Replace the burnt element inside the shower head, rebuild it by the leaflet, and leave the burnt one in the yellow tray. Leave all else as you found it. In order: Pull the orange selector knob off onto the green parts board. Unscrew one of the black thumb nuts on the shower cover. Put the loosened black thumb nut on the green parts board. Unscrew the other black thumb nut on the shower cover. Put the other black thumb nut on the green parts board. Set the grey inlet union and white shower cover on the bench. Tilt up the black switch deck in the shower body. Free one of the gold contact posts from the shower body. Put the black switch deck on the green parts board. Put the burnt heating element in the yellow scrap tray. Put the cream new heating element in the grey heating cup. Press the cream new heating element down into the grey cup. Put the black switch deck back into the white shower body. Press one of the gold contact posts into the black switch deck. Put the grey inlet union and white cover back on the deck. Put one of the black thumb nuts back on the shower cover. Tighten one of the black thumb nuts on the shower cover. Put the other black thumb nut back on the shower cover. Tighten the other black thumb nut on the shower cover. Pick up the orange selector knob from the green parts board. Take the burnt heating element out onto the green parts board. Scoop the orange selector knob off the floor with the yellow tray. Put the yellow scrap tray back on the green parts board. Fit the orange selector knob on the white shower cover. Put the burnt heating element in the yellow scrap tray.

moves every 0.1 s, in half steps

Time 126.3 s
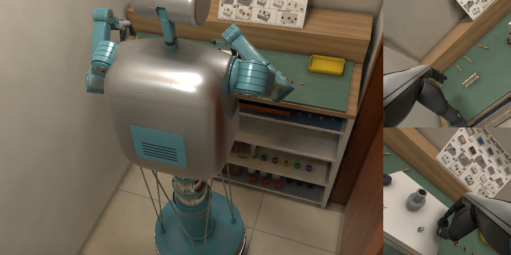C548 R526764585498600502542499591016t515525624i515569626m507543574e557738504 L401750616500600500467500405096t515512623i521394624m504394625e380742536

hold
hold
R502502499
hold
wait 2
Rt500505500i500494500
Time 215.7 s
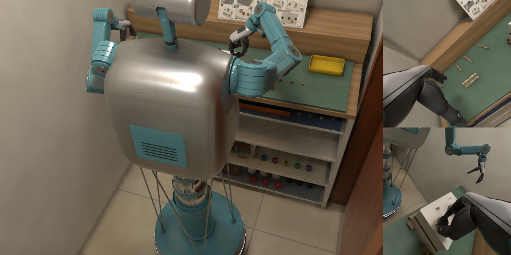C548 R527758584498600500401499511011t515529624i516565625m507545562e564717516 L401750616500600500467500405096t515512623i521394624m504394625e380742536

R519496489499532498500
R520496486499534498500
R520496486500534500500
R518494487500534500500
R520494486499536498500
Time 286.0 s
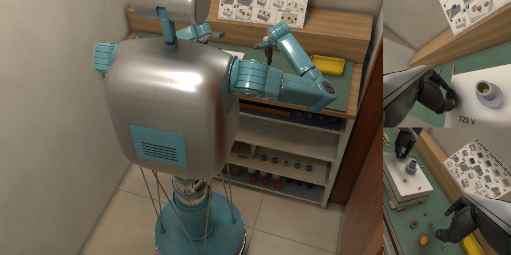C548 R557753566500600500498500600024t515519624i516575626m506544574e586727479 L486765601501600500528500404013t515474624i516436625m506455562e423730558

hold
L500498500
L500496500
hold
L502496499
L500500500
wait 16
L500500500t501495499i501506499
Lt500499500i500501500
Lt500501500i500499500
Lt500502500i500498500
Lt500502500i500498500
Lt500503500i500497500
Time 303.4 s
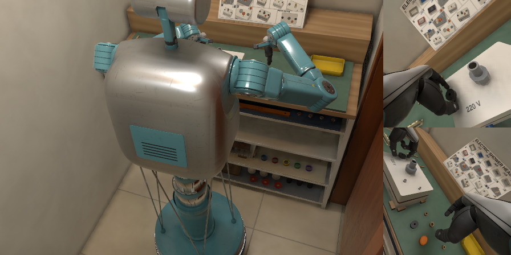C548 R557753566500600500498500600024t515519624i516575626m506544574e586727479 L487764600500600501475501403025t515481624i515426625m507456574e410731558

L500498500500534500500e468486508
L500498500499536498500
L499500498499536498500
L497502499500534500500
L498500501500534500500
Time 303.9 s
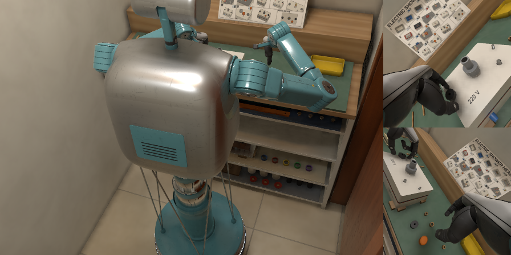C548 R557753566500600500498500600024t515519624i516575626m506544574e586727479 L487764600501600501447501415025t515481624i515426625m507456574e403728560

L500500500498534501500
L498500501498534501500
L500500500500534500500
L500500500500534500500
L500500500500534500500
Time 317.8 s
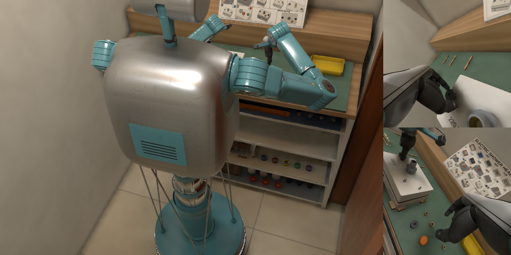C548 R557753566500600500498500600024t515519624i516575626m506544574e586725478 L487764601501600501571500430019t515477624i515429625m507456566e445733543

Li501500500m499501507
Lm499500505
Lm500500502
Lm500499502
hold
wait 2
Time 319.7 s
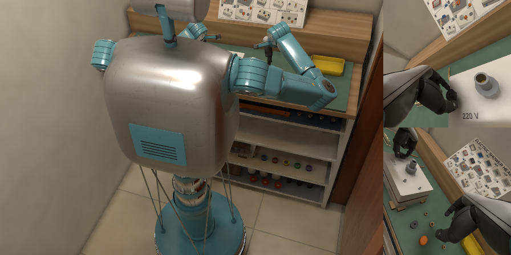C548 R557753566500600500498500600024t515519624i516575626m506544574e586725478 L487764601501600500505500400020t515477624i516429625m506456574e427740544

L500500500500556500500
L500500500500556500500
L498500501499554498500
L498500501499554498500
L498500501499556498500
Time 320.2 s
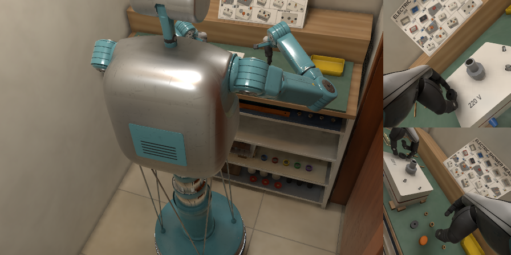C548 R557753566500600500498500600024t515519624i516575626m506544574e586725478 L487764601501600500456500410020t515477624i516429625m506456574e415740547

L500500500500556500500
L500500500500556500500
L500500500498556501500
L498500501497556499500
L498500501499556498500
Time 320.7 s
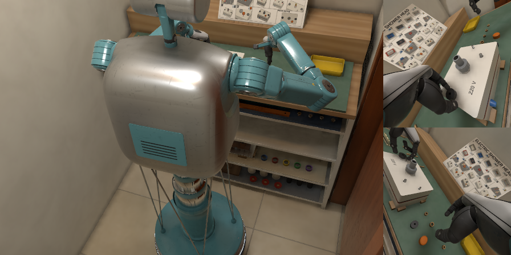C548 R557753566500600500498500600024t515519624i516575626m506544574e586725478 L487764601500600499418499443020t515477624i516429625m506456574e408736551

L501500502499556498500
L501500502500556500500
L500500500500546500500
L500498500500526500500
hold
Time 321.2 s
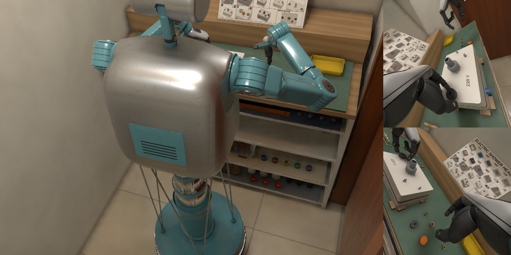C548 R557753566500600500498500600024t515519624i516575626m506544574e586725478 L487764601500600499403500476020t515477624i516429625m506456574e407731556

L501500497
hold
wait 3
Lt501495500i500504500
Li500505500
Lt500495500
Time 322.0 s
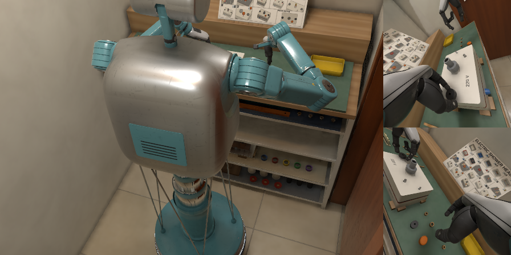C548 R557753566500600500498500600024t515519624i516575626m506544574e586725478 L487764601500600499403499476015t515474624i516432626m506456574e407731556

Lt500495500i499505500
Lt500496500i499500500
Lt500498499i500503499
Lt500495498i501507498m500500499
Lt501491497i502511497m500500497
Lt501490497i502511497
Lm500500497
Lm500500497
Lm500500497
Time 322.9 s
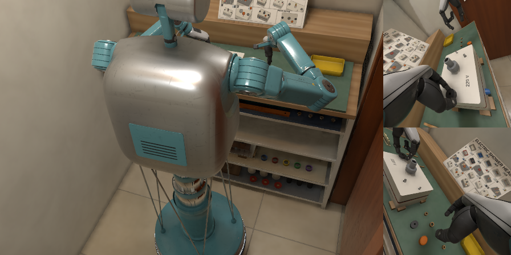C548 R557753566500600500498500600024t515519624i516575626m506544574e586725478 L487764601500600499403500476011t515471624i516434625m506456570e407731556

Lm500500497
hold
Lm500500497
hold
hold
Lm500500497
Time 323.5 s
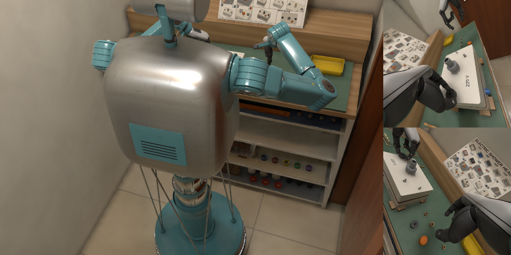C548 R557753566500600500498500600024t515519624i516575626m506544574e586725478 L487764601500600499403500476011t515471624i516434625m506456565e407731556

hold
hold
hold
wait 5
L500500500500492500500
L500500500500468500500
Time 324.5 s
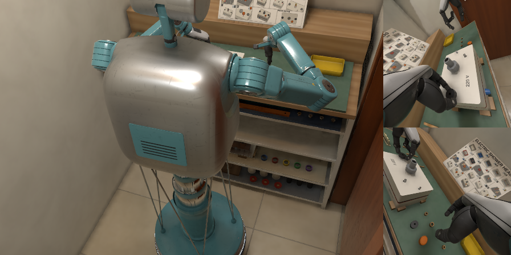C548 R557753566500600500498500600024t515519624i516575626m506544574e586725478 L487764601500600499403500474011t515471624i516434625m506456563e407731556

L500500500500448500500
L500498500500438500500
L500498500500436500500
L500500500500436500500
L500500500500438500500
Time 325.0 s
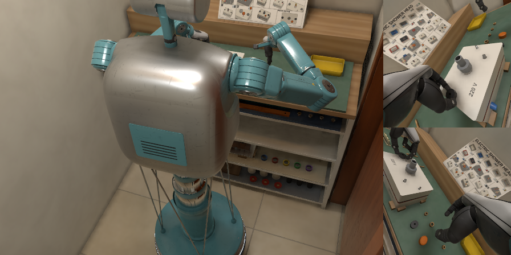C548 R557753566500600500498500600024t515519624i516575626m506544574e586725478 L487764601501600498429499429011t515471624i516434625m506456563e408736550

L500498500501436502500
L500500500501432502500
L500500500503430501500
L500498500502430499500
L501498502500428500500
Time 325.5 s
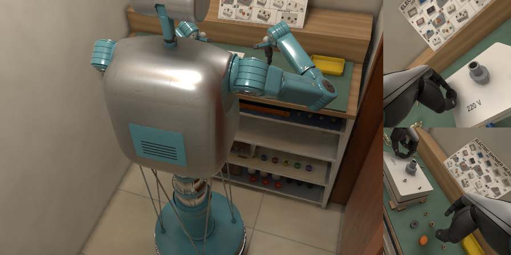C548 R557753566500600500498500600024t515519624i516575626m506544574e586725478 L487764601501600499482500402011t515472624i516434625m506456563e420741546

L501500502500426500500
L500498500501426502500
L500498500501426502500
L501500502501428502500t503489498i500508498m500499500
L500500500501436502500
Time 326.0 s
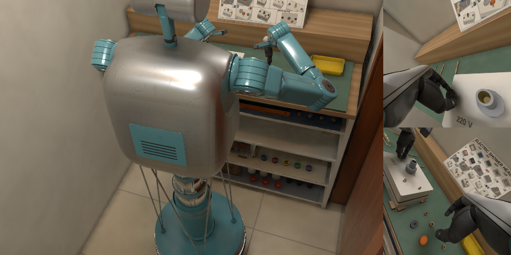C548 R557753566500600500498500600024t515519624i516575626m506544574e586725478 L487764601501600500546499411012t514472624i516435625m506456563e437738542

L500498500500462500500
hold
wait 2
L500500500500500500500
hold
L500498500
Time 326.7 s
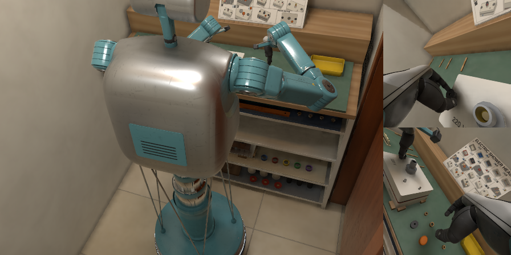C548 R557753566500600500498500600024t515519624i516575626m506544574e586725478 L487764601502600500561499420012t515472624i515435625m506455563e442736542

Le495496509
L501496502
L499496503
L500500500
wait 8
Lt501490497i502510497
hold
hold
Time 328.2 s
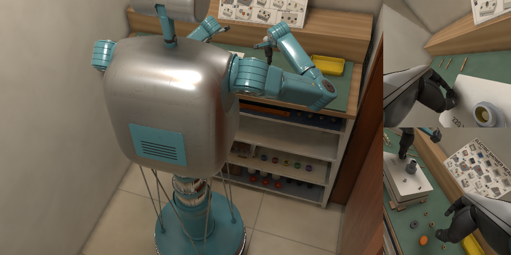C548 R557753566500600500498500600024t515519624i516575626m506544574e586725478 L487764601502600500560499420014t515473624i516433625m506455563e441736543

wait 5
L500500500t501494499i501506499
Lt500499500i500501500
Lt500501500i500499500
Lt500501500i500499500
Lt500502500i500498500
Lt500503500i500498500
Li500498500
Lt500503500m500501503
Li500499500m500501507
Li500498500m500502507
Lm500501507
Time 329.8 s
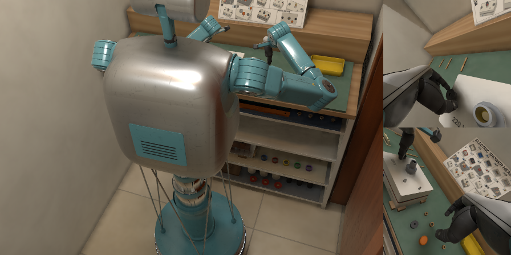C548 R557753566500600500498500600024t515519624i516575626m506544574e586725478 L487764601502600500560499420019t515477624i516430625m506457569e441736543

Lm500500505
hold
Lm500499502
hold
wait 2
L500500500500510500500
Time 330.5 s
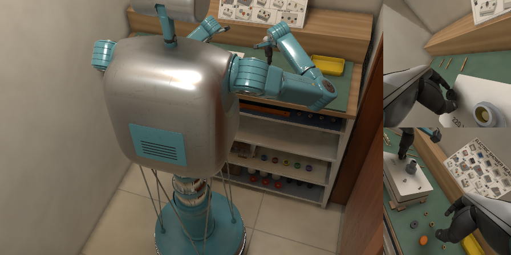C548 R557753566500600500498500600024t515519624i516575626m506544574e586725478 L487764601502600500560499420020t515477624i516429625m507456574e441736543

L500500500500532500500
L500500500500554500500
L498500501500562500500
L498500501500564500500
L501500502499564498500
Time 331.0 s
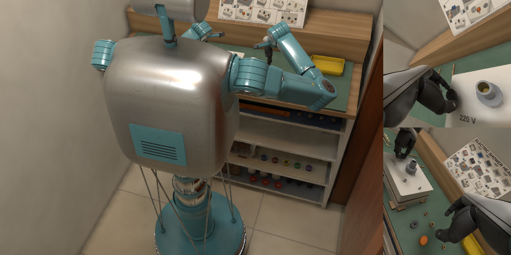C548 R557753566500600500498500600024t515519624i516575626m506544574e586725478 L487764601501600500521500402020t515477624i516429625m507456574e430740544

L500500500499564498500
L500500500500564500500
L500500500500564500500
L500500500499554498500
L500500500499530498500
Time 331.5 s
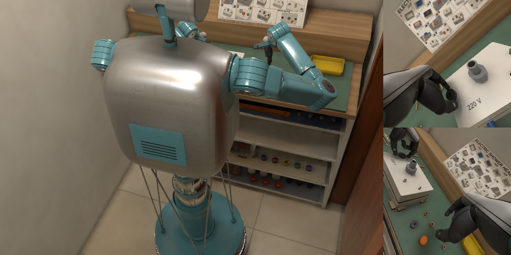C548 R557753566500600500498500600024t515519624i516575626m506544574e586725478 L487764601501600499466499406020t515477624i516429625m507456574e417740546

hold
L500500500
hold
hold
L499500503
hold
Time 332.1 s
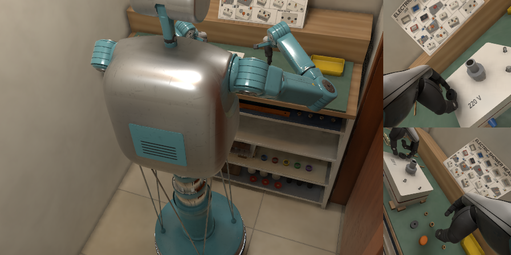C548 R557753566500600500498500600024t515519624i516575626m506544574e586725478 L487764601501600499463499407020t515477624i516429625m507456574e416740546

L500500500
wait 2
Lt501498500i500501500
Lt501495500i500504500
hold
Lt500496500i499504500
Lt500496500i500504500
Lt500501500i500504500
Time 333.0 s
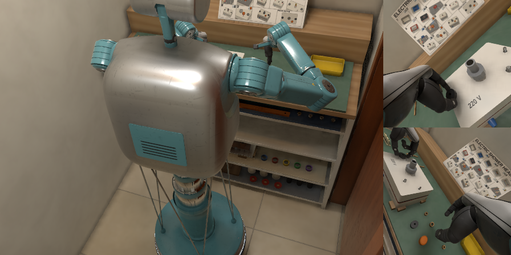C548 R557753566500600500498500600024t515519624i516575626m506544574e586725478 L487764601501600499463499407013t515473625i515433626m507456574e416740546

Lt500499500i500501500
Lt500495499i500505499m500500499
Lt501490498i501509498m500500497
Lt501489497i502510497
Lt501488497i502511497m500500497
Lm500500497
Lm500500497
Lm500500497
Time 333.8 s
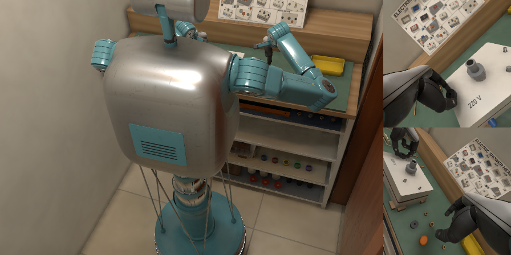C548 R557753566500600500498500600024t515519624i516575626m506544574e586725478 L487764601501600499463499407011t515472624i516435625m507456569e416740546

hold
Lm500500497
hold
hold
Lm500500497
hold
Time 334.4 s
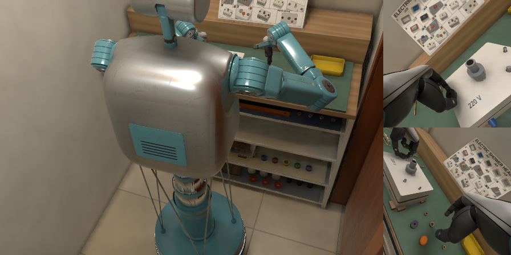C548 R557753566500600500498500600024t515519624i516575626m506544574e586725478 L487764601501600499463499407011t515472624i516435625m507456564e416740546

hold
hold
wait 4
L500500500500492500500
L500500500500468500500
L500500500500446500500
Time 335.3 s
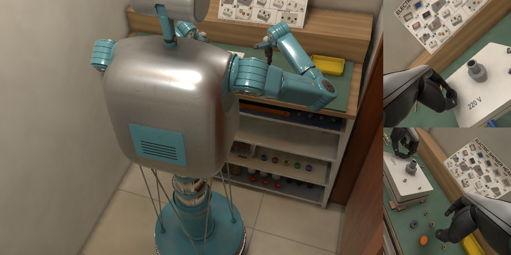C548 R557753566500600500498500600024t515519624i516575626m506544574e586725478 L487764601501600499471499404011t515472624i516435625m507456563e418741546

L500500500500436500500
L500500500501436502500
L500500500501436502500
L500500500501436502500
L500500500500436500500
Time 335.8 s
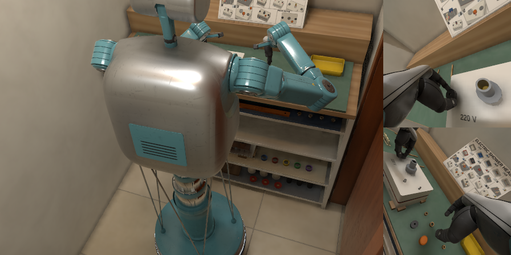C548 R557753566500600500498500600024t515519624i516575626m506544574e586725478 L487764601502600500528499404011t514472624i516435625m507456563e433740542

L501500502500436500500
L500500500501446502500
L500498500501470502500
hold
hold
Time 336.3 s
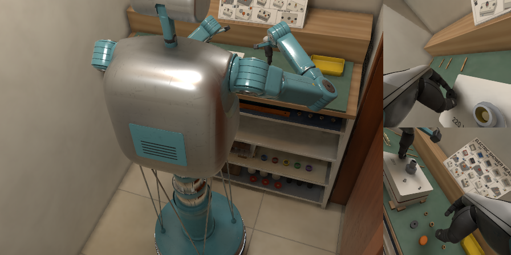C548 R557753566500600500498500600024t515519624i516575626m506544574e586725478 L486764601501600500560499420011t514472624i516435625m507456563e442737541

L500500500500500500500
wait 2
L500498500t503489497m500499500e494496507
hold
L500496500
Le495496509
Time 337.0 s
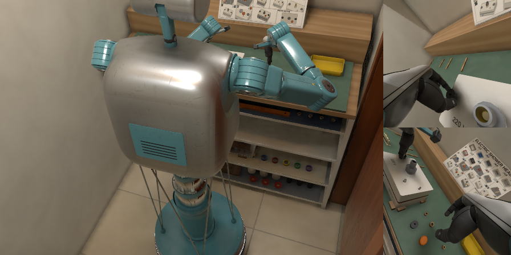C548 R557753566500600500498500600024t515519624i516575626m506544574e586725478 L486764601501600500560499420012t515472624i516435625m507455563e442736542

L501494502
L500500500e503502496
hold
L500500500
hold
hold
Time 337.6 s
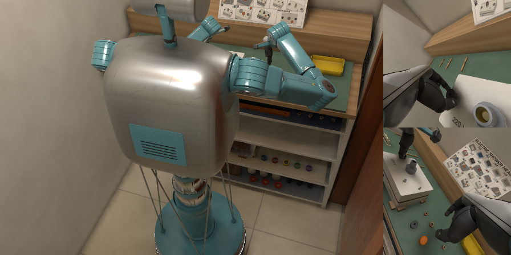C548 R557753566500600500498500600024t515519624i516575626m506544574e586725478 L486764601501600500560499420013t514473624i516434626m507455563e442736542

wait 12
L500500500t500494499i500505499
Lt499500500i500501500
Lt500501500i500499500
Lt500502500i500498500
Lt501502500i501498500
Lt500503500i500497500
Li500497500
Lt500503500m500501505
Lm500502507
Li499499500m500502508
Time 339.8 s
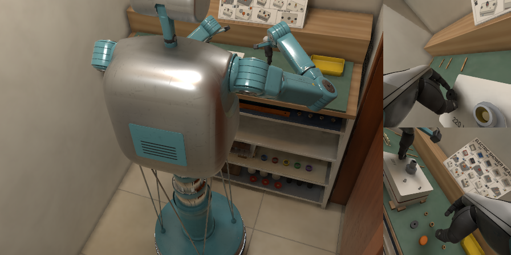C548 R557753566500600500498500600024t515519624i516575626m506544574e586725478 L486764601501600500561499420019t515477624i516430626m507456567e442736542

Lm500500506
Lm499499505
Lm500500502
Lm500500502
Lm500500501
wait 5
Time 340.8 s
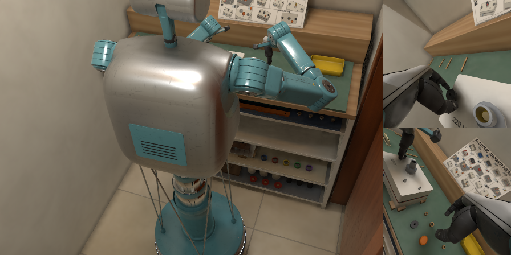C548 R557753566500600500498500600024t515519624i516575626m506544574e586725478 L486764601501600500561499420020t515478624i515429626m506457574e442736542

L500500500500514500500
L500500500500538500500
L500500500500558500500
L500500500500564500500
L501500502500564500500
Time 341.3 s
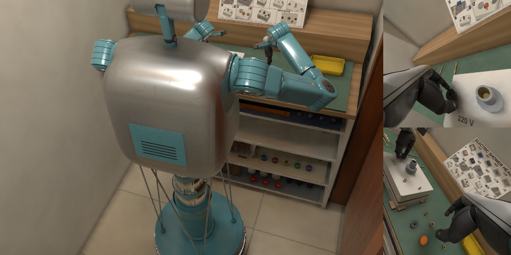C548 R557753566500600500498500600024t515519624i516575626m506544574e586725478 L487764601501600500529500404020t515478624i515429626m506457574e433740543

L498502501500564500500
L498500501499564498500
L500500500499564498500
L501500502499564498500
L501500502500564500500
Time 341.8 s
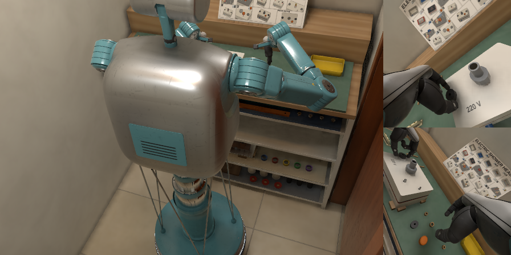C548 R557753566500600500498500600024t515519624i516575626m506544574e586725478 L487764601501600499472500404020t515478624i515429626m506457574e419741545

L500500500500562500500
L500500500499562498500
L500500500497562499500
L498500501498560501500
L498500501500558500500
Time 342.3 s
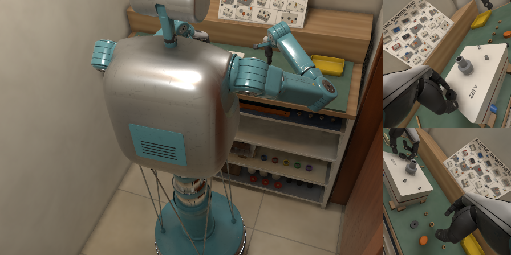C548 R557753566500600500498500600024t515519624i516575626m506544574e586725478 L487764601500600498426499433020t515478624i515429626m506457574e410737550

L500500500499558498500
L500500500499560498500
L500500500500562500500
L499500503500558500500
L499500503500536500500
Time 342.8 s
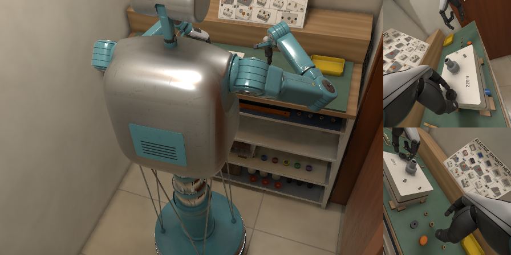C548 R557753566500600500498500600024t515519624i516575626m506544574e586725478 L487764601499600499402499480020t515478624i515429626m506457574e409731556

L500500500500514500500
hold
hold
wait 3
Lt500495500i500506500
hold
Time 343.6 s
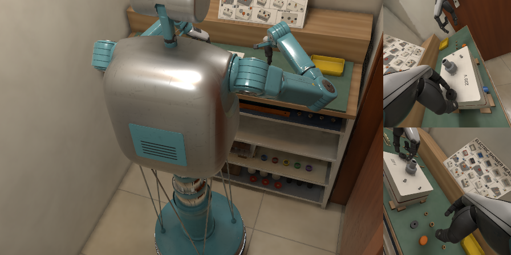C548 R557753566500600500498500600024t515519624i516575626m506544574e586725478 L487764601499600499401499486019t515477624i515430626m506457574e409730556

Lt500495500i500506500
Lt500495500i500501500
L500500500t500495500
Lt500498499i500504499
Lt501495498i501509498m500500499
Lt501492497i502513497m500500497
Lt501490498i502513497
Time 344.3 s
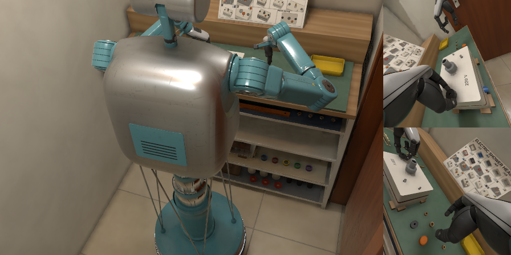C548 R557753566500600500498500600024t515519624i516575626m506544574e586725478 L487764601499600499401499486011t515472624i515435626m506457572e409730556

Lt501490498m500500497
Lm500500497
Lm500500497
Lm500500497
hold
Lm500500497
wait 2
